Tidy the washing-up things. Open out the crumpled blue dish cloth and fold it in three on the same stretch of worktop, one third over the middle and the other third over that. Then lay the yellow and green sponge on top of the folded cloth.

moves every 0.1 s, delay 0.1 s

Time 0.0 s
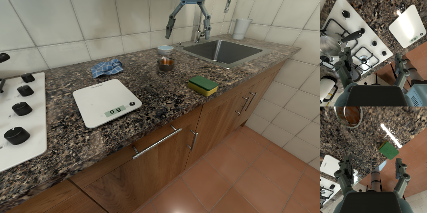C540 R521519369500600500599500484104e539463292 L396492339499600500599501483104e384410265 E510540

hold
R500499500
L502501501501497500500
L505504503502493500500
R500500499 L508506506503489499500
L510509508505486498500
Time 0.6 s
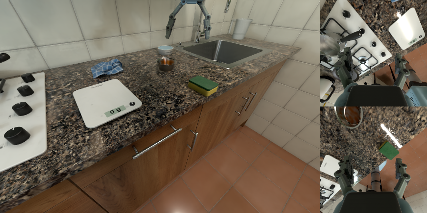C540 R521519369500600500599500484104e539463292 L397493340499600501599501488104e384409266 E510540

L513512510506482498500
L516514511506478496500
L519515512507475495500
L521516512507472493500
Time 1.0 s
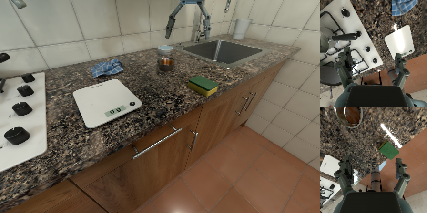C540 R521519369500600500599500484104e539463292 L403498345501600509599497515104e387409269 E510540

L523517512507470491500
L525517511507469489500
L527517510507469487500
L527517508506469485500
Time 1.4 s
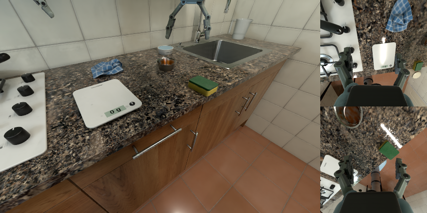C540 R521519369500600500599500484104e538463292 L413506350506598521582483555104e391409273 E510540

L527515507505469484500
L526514505504470483500
L525513503503472483500
L523511502501475483500
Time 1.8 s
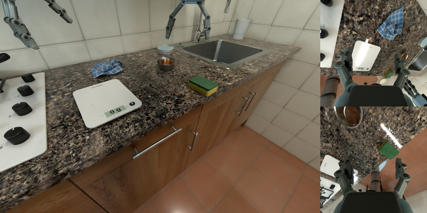C540 R521519369500600500599500484104e538463292 L424513354515593533543464583104e394409277 E510540

L521509501500478484500
L518508500500481485500
L515505499500484487500
L512504498500488490500
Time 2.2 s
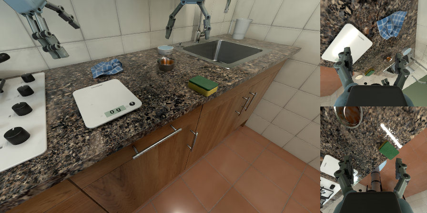C540 R521519369500600500599500484104e538463292 L433518355524588540503458591104e398410281 E510540

L508502498500491493500
L504501499500495496500
hold
L500500499500500499500
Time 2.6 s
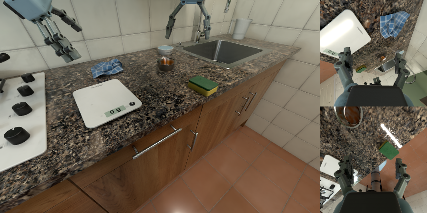C540 R521519369500600500599500484104e538463292 L437519354527586544485459590104e399411282 E510540

hold
hold
hold
hold
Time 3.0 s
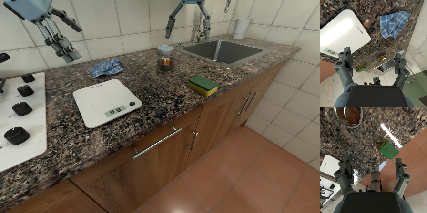C540 R521519369500600500599500484104e539463292 L437520354528585544485459590104e398411282 E510540

L501499499
hold
hold
hold
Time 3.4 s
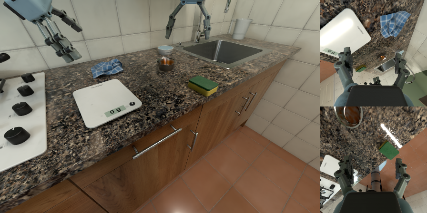C540 R521519369500600500599500484104e538463292 L437520354528585544485459590104e398411282 E510540

E508492
E531468
E563435
E594403
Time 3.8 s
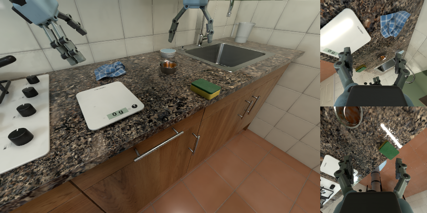C538 R527519368500600500598500480104e541464289 L442520356530585543488459590104e400412285 E512538

E613383
E616380
E602395
E573425
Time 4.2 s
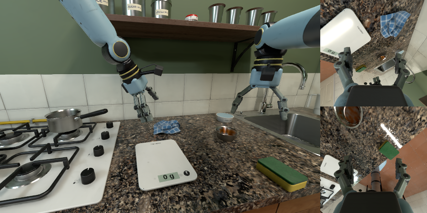C512 R583530339500600500580500440104e563475262 L502531364545585526528459587104e434423317 E537512

hold
hold
hold
hold
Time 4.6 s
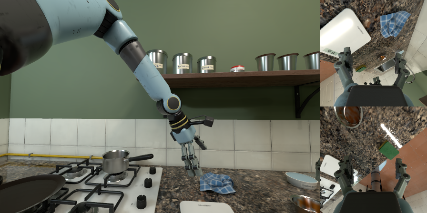C497 R609537314500600500563500422104e570482245 L536538358550585514548459577104e459429330 E551497

hold
hold
hold
L499499500
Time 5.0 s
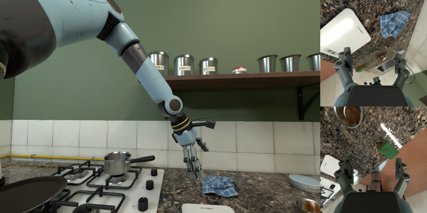C497 R609537313500600500562500422104e570482244 L537538358550585514549459577104e459429331 E552497

L497497501
L495494503
L491492505499500500500
L487489507
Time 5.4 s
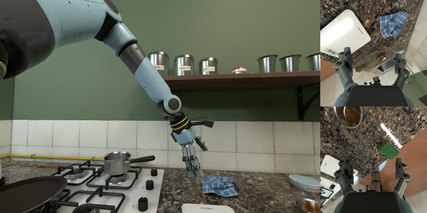C497 R609537313500600500562500422104e570482244 L536537359550585514549459577104e457430331 E552497

L484486509499499500500
L481485511499499500500
L478485512499499500500
L476486512499499500500
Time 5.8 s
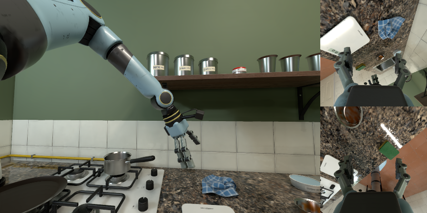C497 R609537313500600500562500422104e570482244 L529531363550585513548460578104e442433333 E552497

L475487512499499500500
L474489512
L475492512499499501500
L477495511499498501500
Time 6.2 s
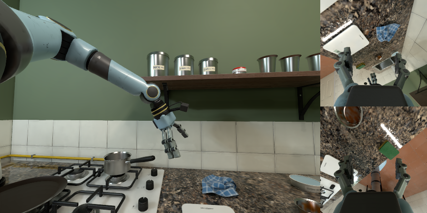C497 R609537313500600500562500422104e570482244 L518526369551585512547461579104e421446335 E552497

L480498510500498500500
L483501509500498500500
L487503508500498501500e484558503
L492504506500498501500e494557502
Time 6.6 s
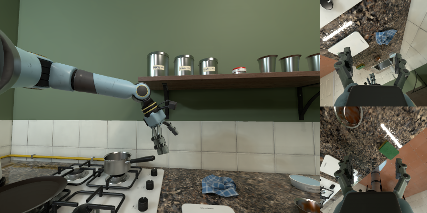C497 R609537313500600500562500422104e570482244 L509524373551585512545461580104e407469336 E552497

L497505505500498501500e501556503
L500505503500497501500e509551503
L503505501
L506504500499498501500
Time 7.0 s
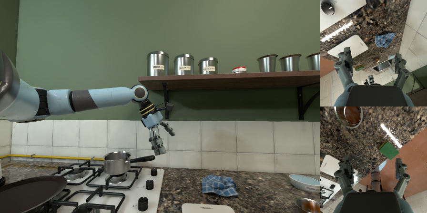C497 R609537313500600500562500422104e570481244 L507526376550586514543462582104e407492337 E552497

L508502500499498501500
L509501499
L507501498500499501500
L506500498
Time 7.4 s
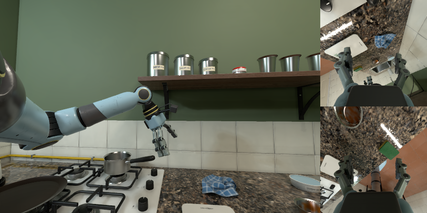C497 R609537313500600500562500422104e570481244 L510527376549586514541463583104e415509338 E552497

L505499499500499500500
hold
L500500499
hold
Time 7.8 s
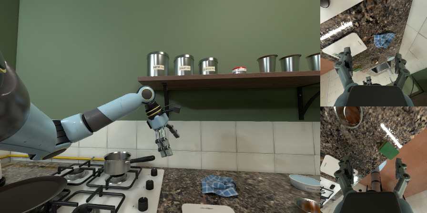C497 R609537313500600500562500422104e570481244 L512527376548587514541464584104e420514338 E552497

hold
hold
E489513
E466539
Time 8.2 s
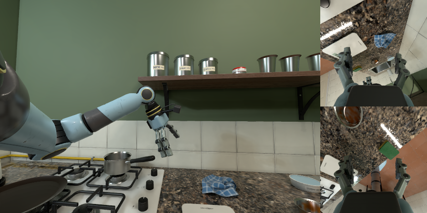C497 R609537313500600500562500422104e570482244 L512528376548586514541464584104e420514338 E552497

E438571
E418594
E412601
E425586
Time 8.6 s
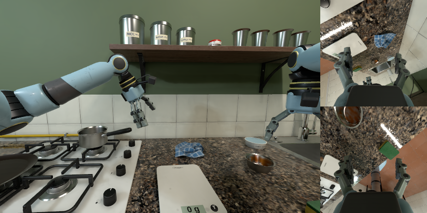C511 R588531335500600500577500437104e564475259 L480521375544586524522464591104e397508319 E540511

E452556
hold
hold
hold
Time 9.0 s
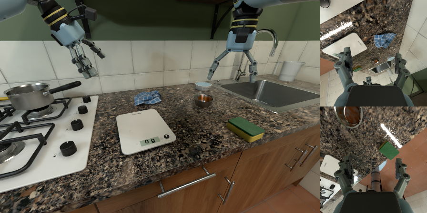C528 R557523356500600500591500459104e553468276 L442514367537587534498464593104e377500292 E525528

hold
hold
hold
L512508508499499504460
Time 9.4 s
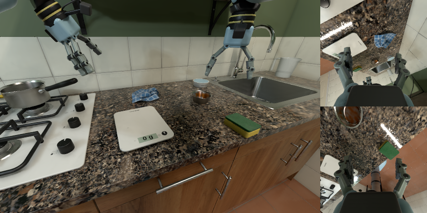C528 R556523357500600500591500459104e553468277 L441514367536587535497464593104e376500291 E524529

L524517516499497507460
L533522520499496509460
L534524520499496510460
L534524519498497510460
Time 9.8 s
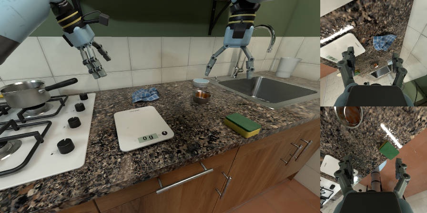C528 R556523357500600500591500459104e553467277 L448520373528590534497465594087e398517299 E524529

L533524519497497510460
L533526519495496509460
L532528518492496507500
L531528517488497507500
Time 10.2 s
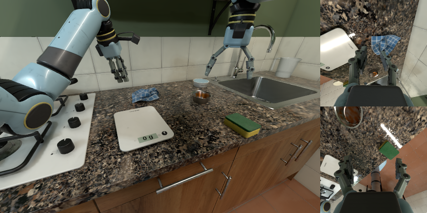C528 R556523357500600500591500459104e553467277 L462531382514594530497470595029e430525306 E524529

L530528517485497507500
L529526515485498507500
L527523514488498506500
L522519511491498505500
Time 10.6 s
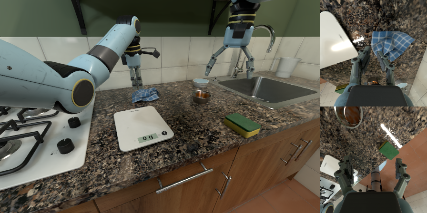C528 R556523357500600500591500459104e553467277 L475544389504600509495492600019e451515313 E524529

L513510506
hold
L500499500501500500500
hold
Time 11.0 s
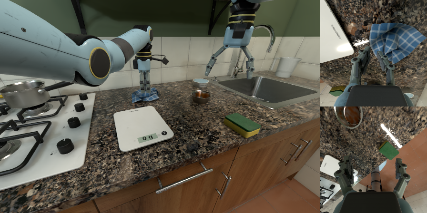C528 R556523357500600500591500459104e553468277 L481549393500600500493500600019e459505317 E524529

hold
L499509502500488500500
L496519504500477500500
L496525504500479500500
